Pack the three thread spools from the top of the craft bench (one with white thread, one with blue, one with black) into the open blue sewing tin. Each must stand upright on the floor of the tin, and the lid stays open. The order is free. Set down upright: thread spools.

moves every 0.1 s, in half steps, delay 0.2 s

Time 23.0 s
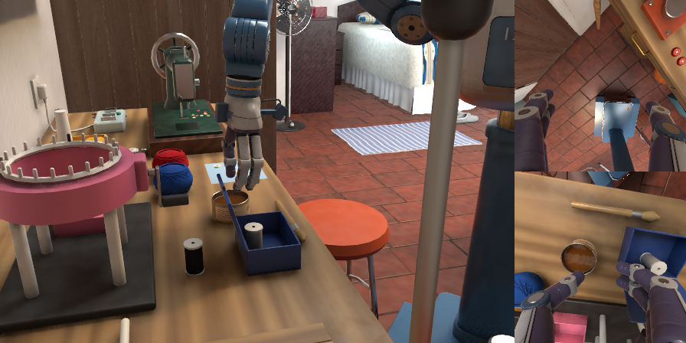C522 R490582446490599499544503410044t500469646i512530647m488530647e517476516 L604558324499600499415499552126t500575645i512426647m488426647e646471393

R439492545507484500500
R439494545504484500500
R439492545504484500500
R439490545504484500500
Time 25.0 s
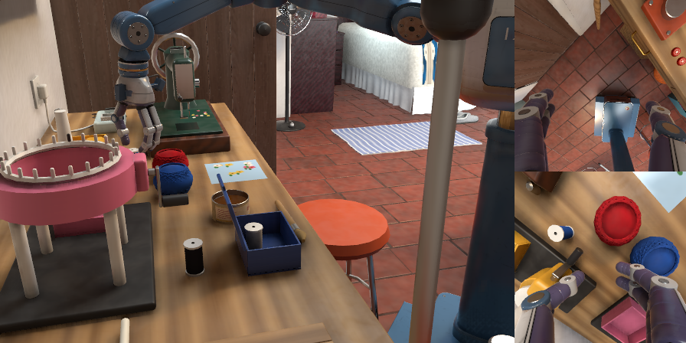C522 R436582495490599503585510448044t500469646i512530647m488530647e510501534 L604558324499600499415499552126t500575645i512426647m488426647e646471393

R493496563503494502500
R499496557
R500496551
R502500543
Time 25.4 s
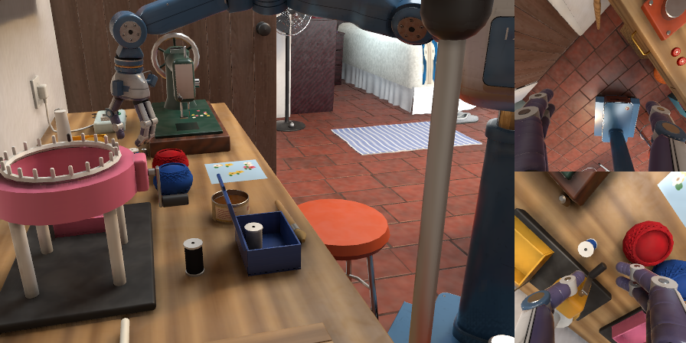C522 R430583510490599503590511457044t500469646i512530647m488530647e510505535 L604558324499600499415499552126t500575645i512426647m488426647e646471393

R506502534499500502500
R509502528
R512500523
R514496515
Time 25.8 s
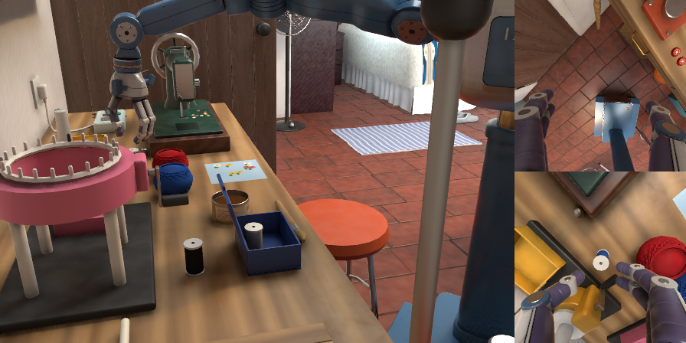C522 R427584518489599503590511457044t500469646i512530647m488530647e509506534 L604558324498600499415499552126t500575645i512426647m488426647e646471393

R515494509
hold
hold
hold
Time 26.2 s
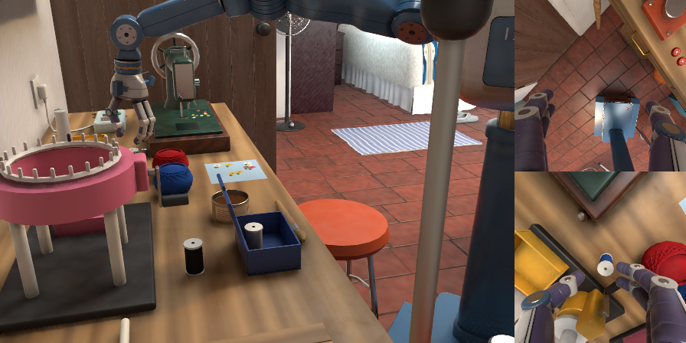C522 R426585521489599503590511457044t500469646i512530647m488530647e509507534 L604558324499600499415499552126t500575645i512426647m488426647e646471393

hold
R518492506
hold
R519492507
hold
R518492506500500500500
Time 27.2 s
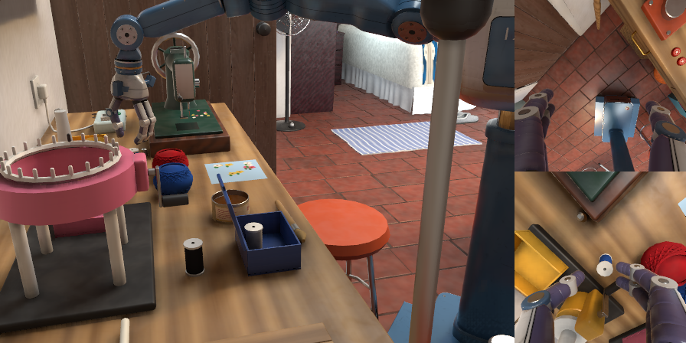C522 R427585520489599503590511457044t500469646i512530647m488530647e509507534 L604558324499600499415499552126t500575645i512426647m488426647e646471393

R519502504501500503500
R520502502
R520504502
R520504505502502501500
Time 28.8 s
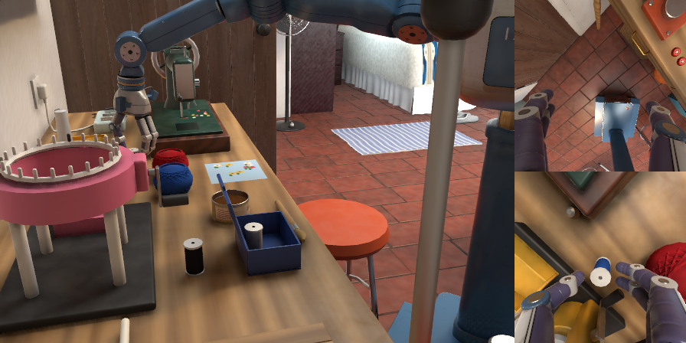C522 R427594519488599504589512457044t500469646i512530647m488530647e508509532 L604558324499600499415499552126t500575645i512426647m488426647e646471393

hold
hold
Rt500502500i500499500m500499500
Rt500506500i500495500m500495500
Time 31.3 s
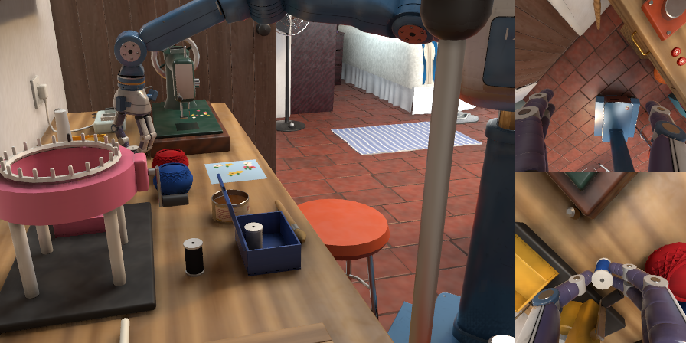C522 R427593519488599504589512457022t500482646i512520646m488522646e508509532 L604558324499600499415499552126t500575645i512426647m488426647e646471393

R518452506
R523454504
R530454492
R537452478
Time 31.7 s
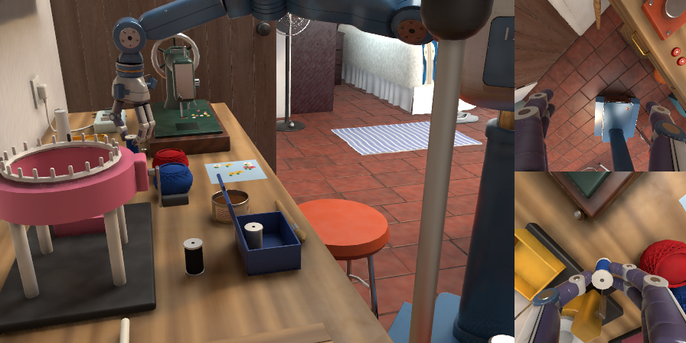C522 R428586519488599504589512457022t500482646i512520646m488522646e510507536 L604558324499600499415499552126t500575645i512426647m488426647e646471393

R541462462
R544474454t500508497i500495498m500493498
R543486447
R540492445
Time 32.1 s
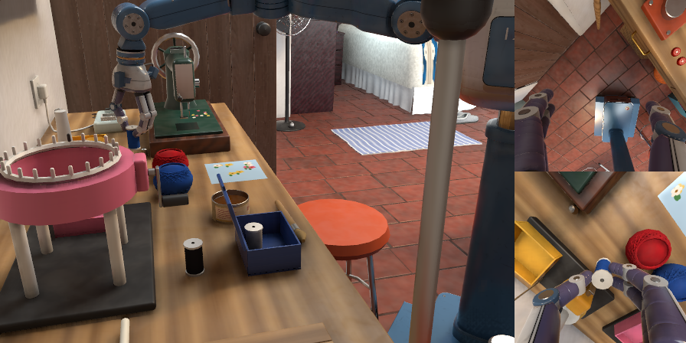C522 R431579511488599504589513457022t500482646i512520646m488522646e512507541 L604558324499600499415499552126t500575645i512426647m488426647e646471393

R537494441i500494499m500492498
R537494441t500509497
R538494444
R540496445i500494498m500491498
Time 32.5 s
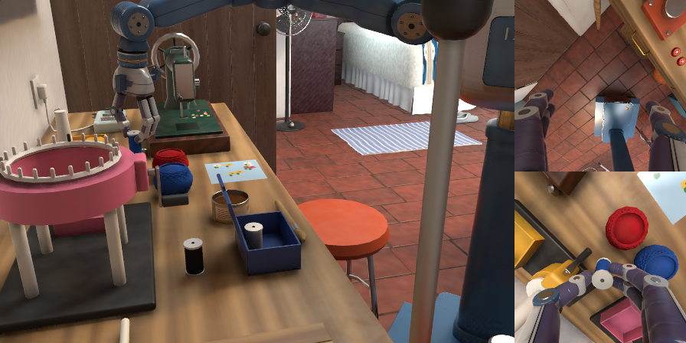C522 R435578498488599505589513457022t500482645i512520646m488522646e511502537 L604558324499600499415499552126t500575645i512426647m488426647e646471393

R539496446
R538494448
R539494446497500498500
R542496446
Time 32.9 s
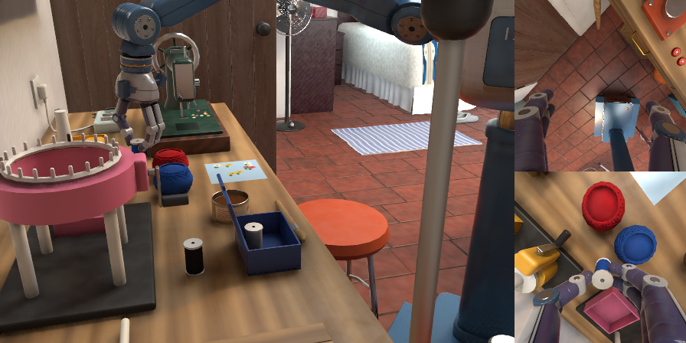C522 R441578482488599505589513457021t500482645i512519646m488522647e511495529 L604558324499600499415499552126t500575645i512426647m488426647e646471393

R542496448498500496500
R545496452
R550496462
R558496469
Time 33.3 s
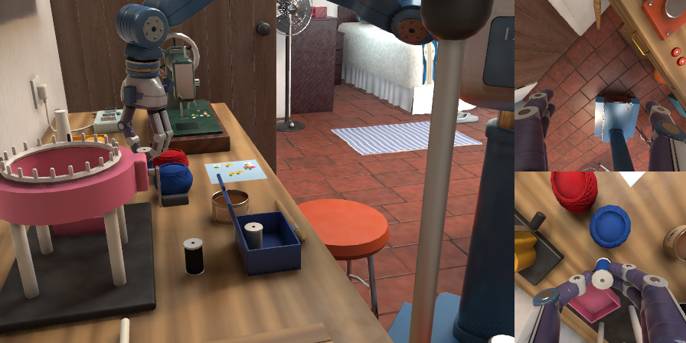C522 R448578469489599504590511457021t500482645i512519646m488522647e511488520 L604558324499600499415499552126t500575645i512426647m488426647e646471393

R563494479
R566494486
R571496491
R574498493
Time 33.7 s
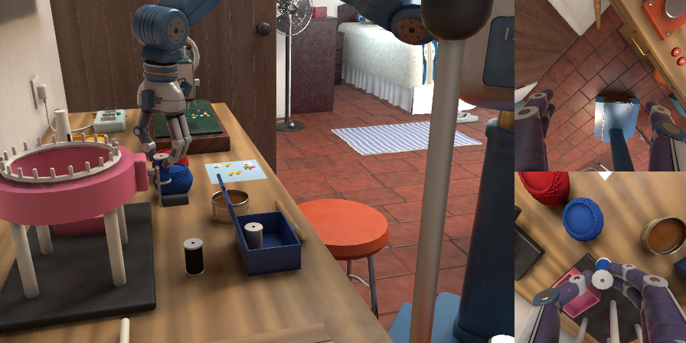C522 R458578460489599503590511457021t500482645i512519646m488522647e512484517 L604558324499600499415499552126t500575645i512426647m488426647e646471393

R577498495
R577498495
R574496493
R572496489
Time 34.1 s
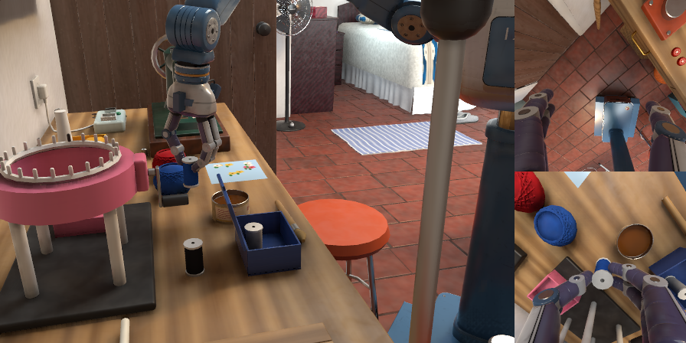C522 R471578456489599503590511457021t500482645i512519646m488522647e514481520 L604558324499600499415499552126t500575645i512426647m488426647e646471393

R570496483
R566498479
R565500473
R565500469
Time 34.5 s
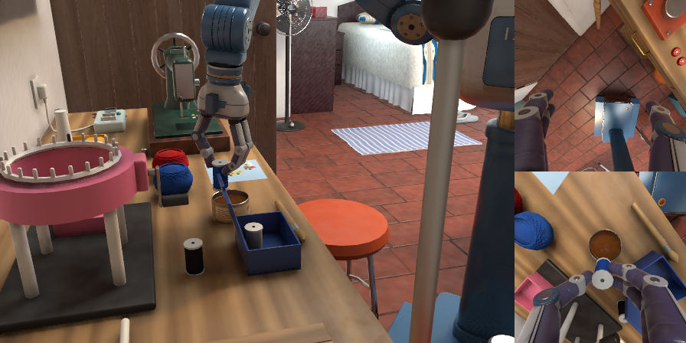C522 R487578450489599503590511457021t500482645i512519646m488522647e517476518 L604558324499600499415499552126t500575645i512426647m488426647e646471393

R559500467
R549500469
R534500469
R525500470
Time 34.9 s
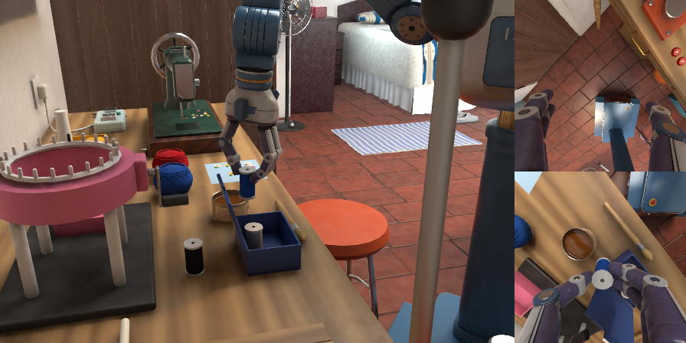C522 R499578441489599504590511457021t500482645i512519646m488522647e523466504 L604558324499600499415499552126t500575645i512426647m488426647e646471393

R515504471
R506504471
R503504476
R501504482497500501500
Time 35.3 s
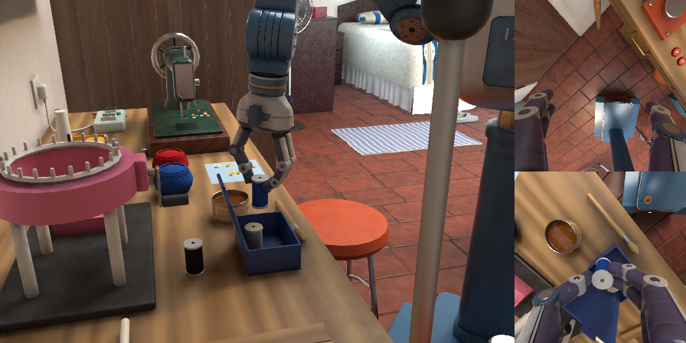C522 R503579434490599504590511457021t500482645i512519646m488522647e530462490 L604558324499600499415499552126t500575645i512426647m488426647e646471393

R501502491
R499500497
hold
hold
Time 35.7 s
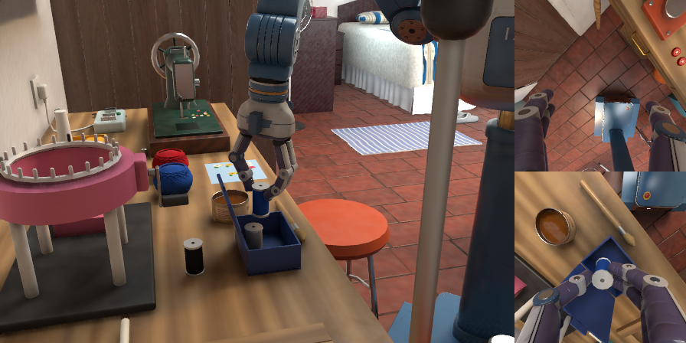C522 R503580429489599503590511457021t500482645i512519646m488522647e533462483 L604558324499600499415499552126t500575645i512426647m488426647e646471393

R500498507
hold
hold
R500498507
R498498508
R497498510
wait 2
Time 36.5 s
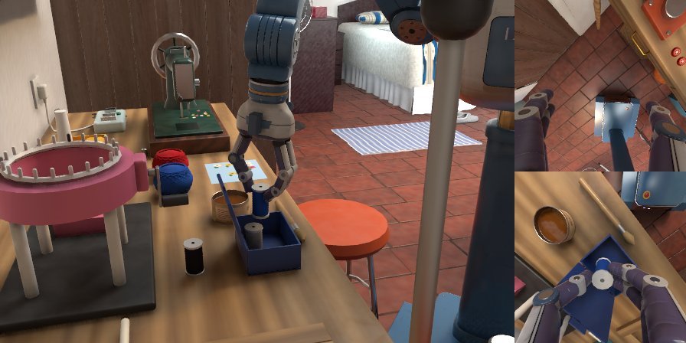C522 R503580428489599502590511457021t500482645i512519646m488522647e533462483 L604558324499600499415499552126t500575645i512426647m488426647e646471393

hold
hold
R500502507498500499500t500508498m500490497
R500506507497500498500
R502508508
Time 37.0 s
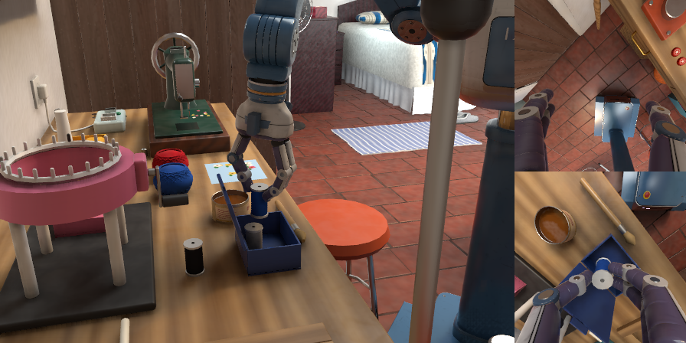C522 R503580429489599502590510457021t500482645i512519646m488522647e532463483 L604558324499600499415499552126t500575645i512426647m488426647e646471393

R503508506497502501500
R503508506497502501500
R500508507
R499508509
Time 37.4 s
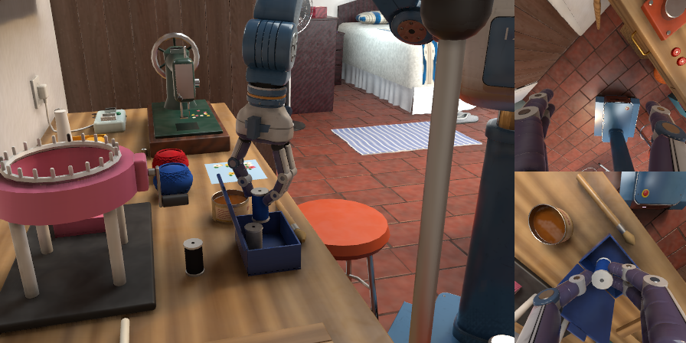C522 R503582429490600500590509457021t500482646i512519646m488521647e531463484 L604558324499600499415499552126t500575645i512426647m488426647e646471393

R498508508
R499508506500500500500
R500508507
R500510507
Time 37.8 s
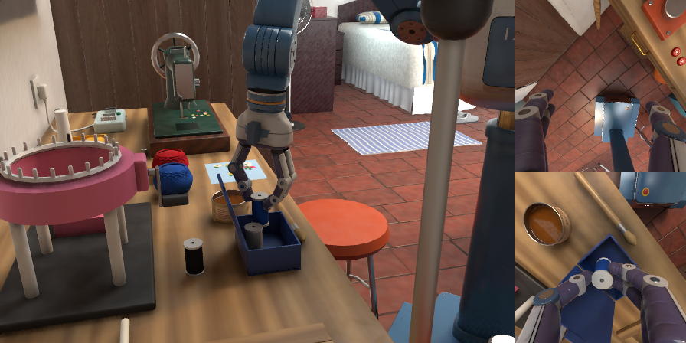C522 R503585429491600499590508457021t500482646i512519646m488521647e530465483 L604558324499600499415499552126t500575645i512426647m488426647e646471393

R502510508
R500510507
R501510510
R499510509
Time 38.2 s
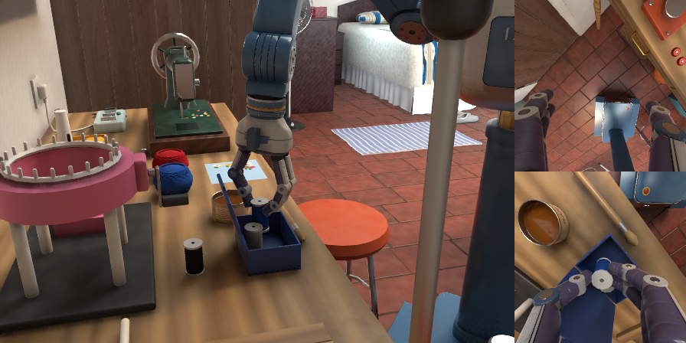C522 R503587428491600499590508457021t500482646i512519646m488521647e530466482 L604558324499600499415499552126t500575645i512426647m488426647e646471393

R500508507
R500508507
R501508510
R501510510
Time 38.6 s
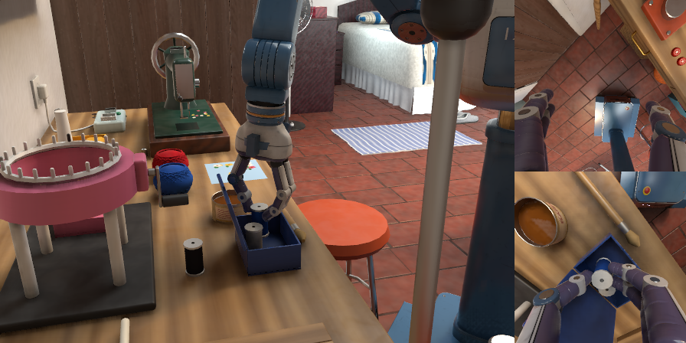C522 R503589428491600499590508457021t500482646i512519646m488521647e529467481 L604558324499600499415499552126t500575645i512426647m488426647e646471393

R501510510
R501510510
R499510509
R499508509
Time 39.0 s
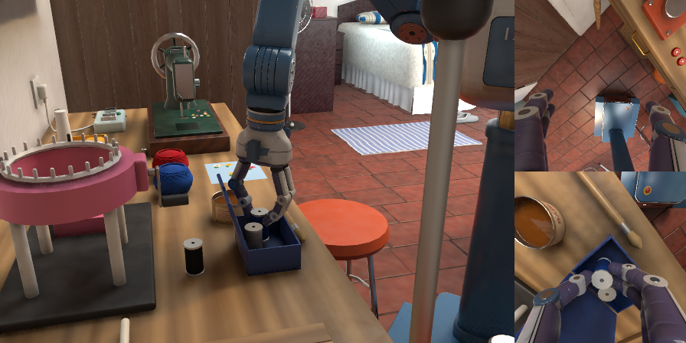C522 R503592429491600499590508457021t500482646i512519646m488521647e528469479 L604558324499600499415499552126t500575645i512426647m488426647e646471393

R502506508
hold
R502500508
R500500507
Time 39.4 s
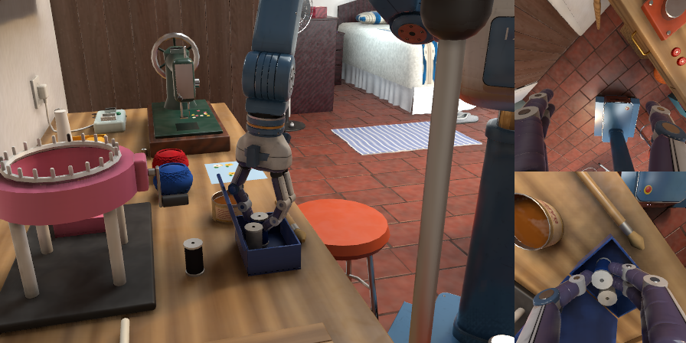C522 R503594429491600499590508457021t500482646i512519646m488521647e528470478 L604558324499600499415499552126t500575645i512426647m488426647e646471393

hold
R502500508
R501500510
R501502510
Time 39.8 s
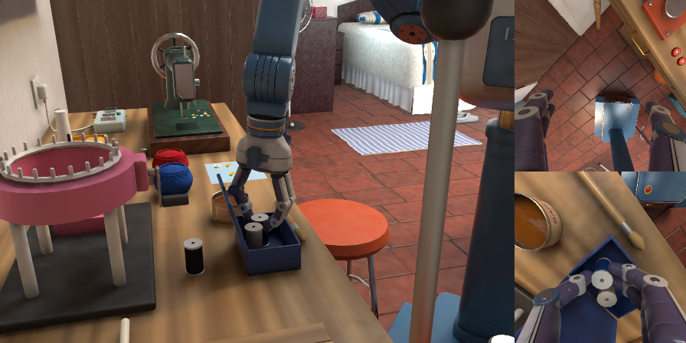C522 R503594428491600499590508457021t500482646i512519646m488521647e528470478 L604558324499600499415499552126t500575645i512426647m488426647e646471393

hold
R500498507
hold
R499498509t500509497i500496499m500491497
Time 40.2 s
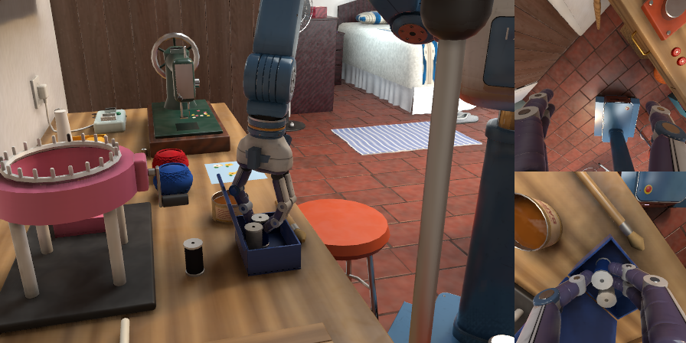C522 R503594429491600499590508457021t500482646i512519646m488521647e528470478 L604558324498600499415499552126t500575645i512426647m488426647e646471393

hold
hold
hold
Rt500508497m500492497
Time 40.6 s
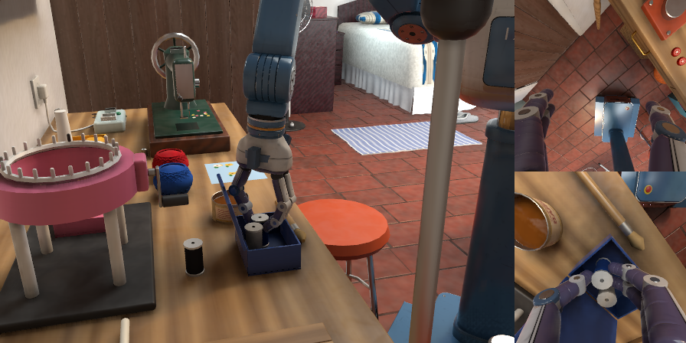C522 R503594429491600499590508457021t500482646i512519646m488521647e528470478 L604558324499600499415499552126t500575645i512426647m488426647e646471393

Rt500504499i500498500m500496499
Rt500499500i500501500m500501500
Rt500497500i500503500m500502500
Rt500495500i500505500m500504500
Rt500492500i500507500m500506500
Rt500494500i500504500m500504500
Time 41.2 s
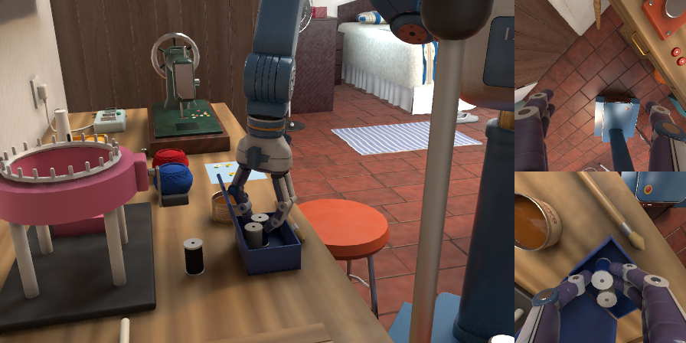C522 R503594429491600499590508457024t500480646i512520646m488523647e528470478 L604558324498600499415499552126t500575645i512426647m488426647e646471393

Ri500501500m500500499
Rt500500499m500498500
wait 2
R502494508
R502490508
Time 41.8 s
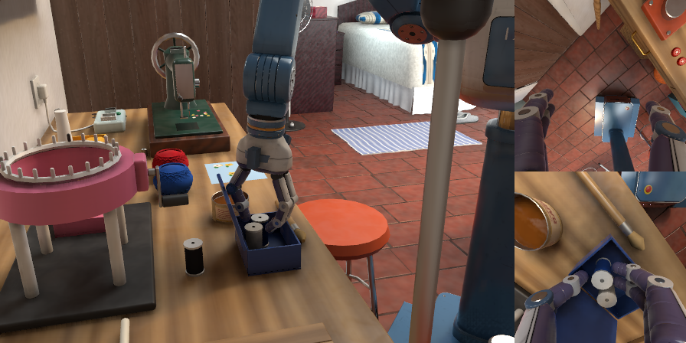C522 R503594429491600499590508457034t500474645i512525646m488525647e528470478 L604558324499600499415499552126t500575645i512426647m488426647e646471393

R499484509
R499480509
R499472509
R500466507
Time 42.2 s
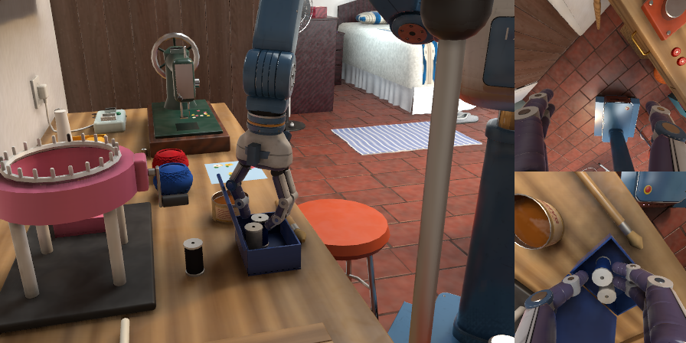C522 R503592428491600499590508457034t500474645i512525646m488525647e528469479 L604558324499600499415499552126t500575645i512426647m488426647e646471393

R503466506500504500500
R503470506500506500500
R501472503500512500500
R500472500500520500500
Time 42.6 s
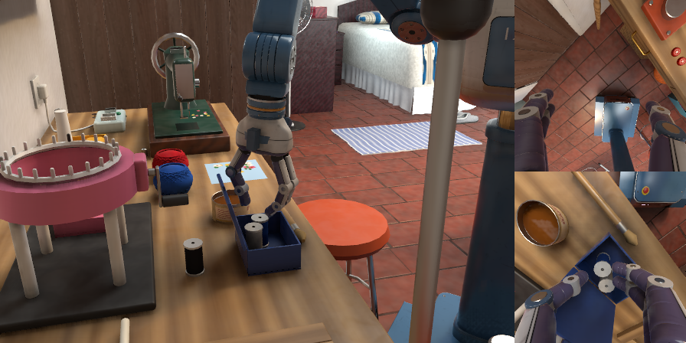C522 R503586428491600499589508456034t500474645i512525646m488525647e530466482 L604558324499600499415499552126t500575645i512426647m488426647e646471393

R501474498500528500500
R502476497500532500500
R502476497500534500500
R499476497499536502500
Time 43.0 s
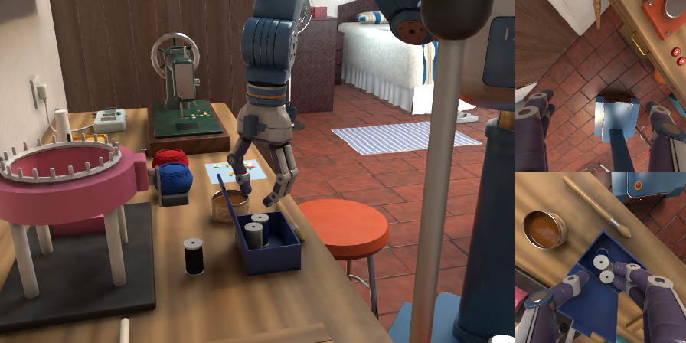C522 R503581426491600500581508442034t500474645i512525646m488525647e532463482 L604558324499600499415499552126t500575645i512426647m488426647e646471393

R499476497499534502500
R498478496498530499500
R495476497498530499500
R490474497500528500500
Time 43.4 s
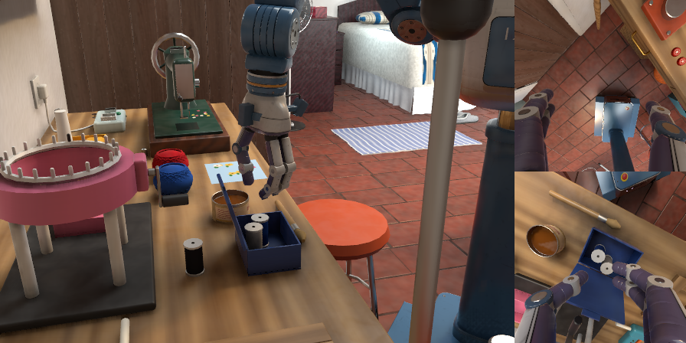C522 R503577424491600502567507426034t500474645i512525646m488525647e535461481 L604558324499600499415499552126t500575645i512426647m488426647e646471393

R489474496500528500500
R488474493500528500500
R486472492500528500500
R485474491500526500500
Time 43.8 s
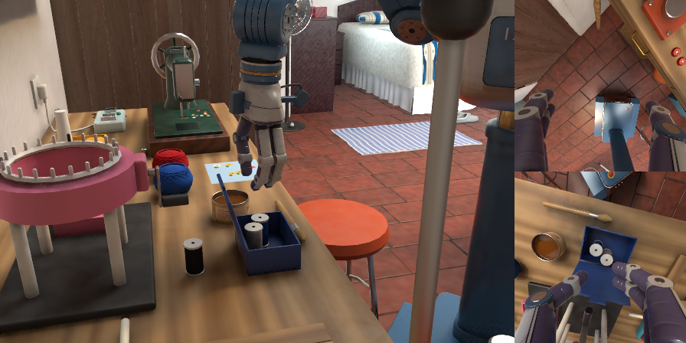C522 R500571421492600503548506412034t500474645i512525646m488525647e536460481 L604558324499600499415499552126t500575645i512426647m488426647e646471393

R481476489500526500500
R481480489500528500500
R483484490500528500500
R483486490500528500500
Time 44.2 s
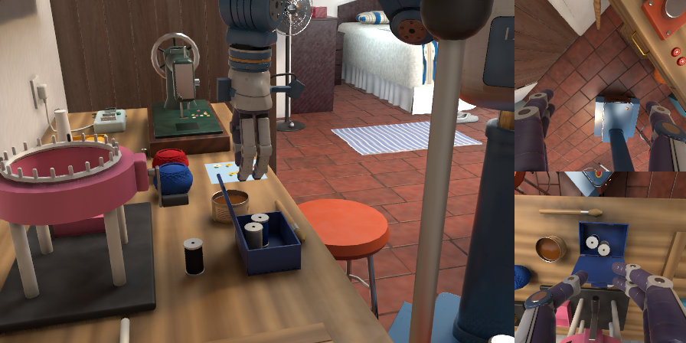C522 R496566418493600504531506405034t500474645i512525646m488525647e537461479 L604558324498600499415499552126t500575645i512426647m488426647e646471393

R480490491499526502500
R478494489499528502500
R477498488500528500500
R477498488500528500500
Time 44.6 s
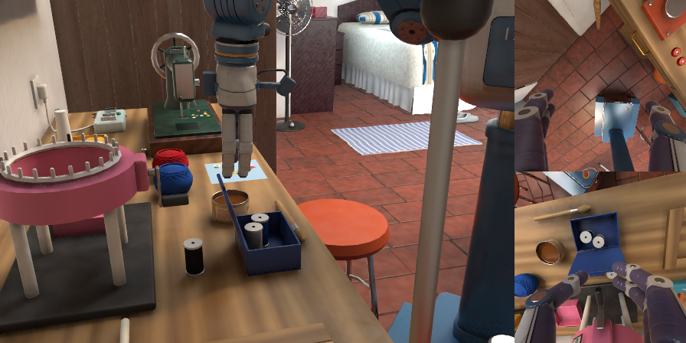C522 R492564415494600505514506401034t500474645i512525646m488525647e536462477 L604558324498600499415499552126t500575645i512426647m488426647e646471393

R475500487500528500500
R474500489499528502500
R474500489501528503500
R473500491502524501500
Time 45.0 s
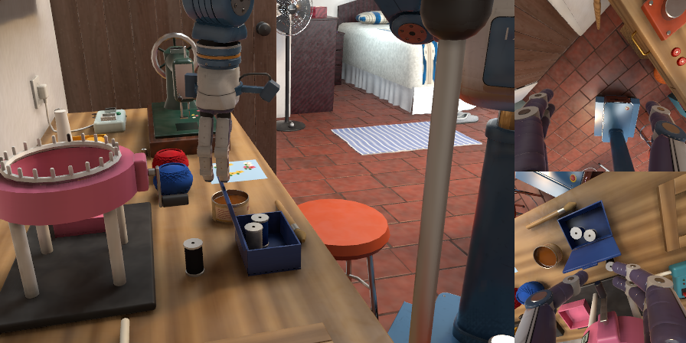C522 R485564411496600507491506401034t500474645i512525646m488525647e534467472 L604558324498600499415499552126t500575645i512426647m488426647e646471393

R475502495500520500500
R478506498499516502500
R480514502499512502500
R485520502500508500500
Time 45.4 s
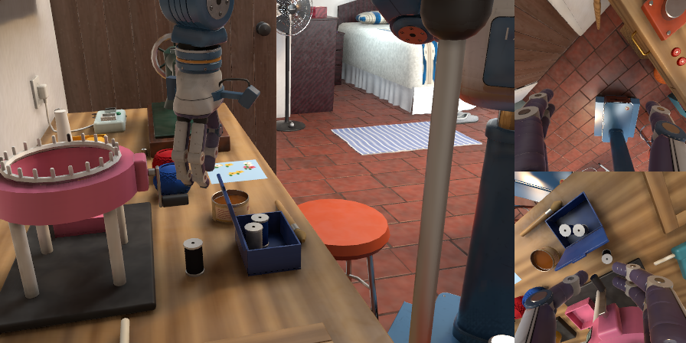C522 R479565408497600508475507404034t500474645i512525646m488525647e532472468 L604558324498600499415499552126t500575645i512426647m488426647e646471393

R488520505500506500500
R491516504499506502500
R492512505
R496506507
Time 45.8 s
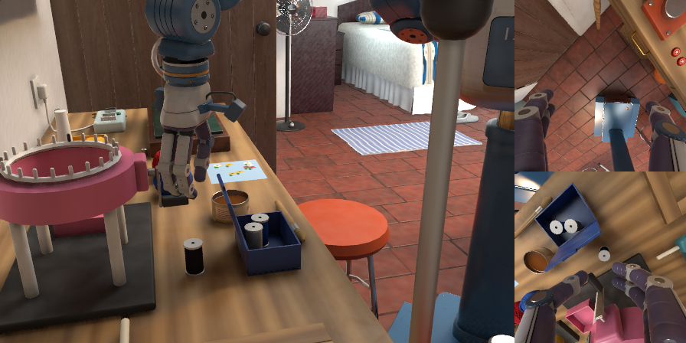C522 R475570408497600508469507405034t500474645i512525646m488525647e530477466 L604558324498600499415499552126t500575645i512426647m488426647e646471393

hold
hold
hold
hold
hold
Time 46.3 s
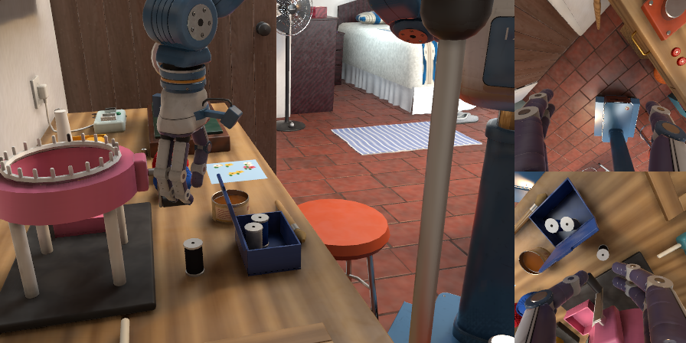C522 R474571408497600508468506405034t500474645i512525646m488525647e529479466 L604558324499600499415499552126t500575645i512426647m488426647e646471393

R501498505
R502498504
hold
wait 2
Rt500497500i500503500m500502500
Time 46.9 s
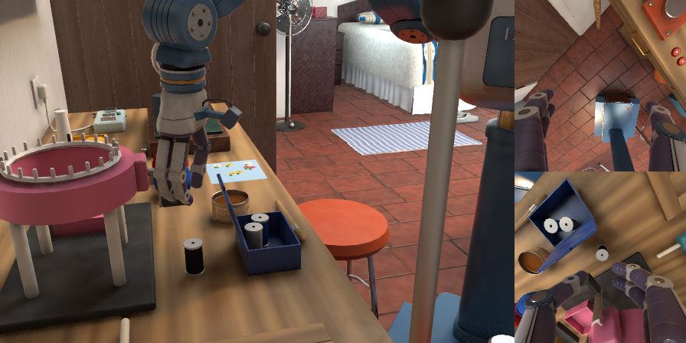C522 R474571407497600508468506405034t500474645i512525646m488525647e529479465 L604558324499600499415499552126t500575645i512426647m488426647e646471393

R505500508
R505502508
R503506506
R504508505
R504508505500502500500
R504508505
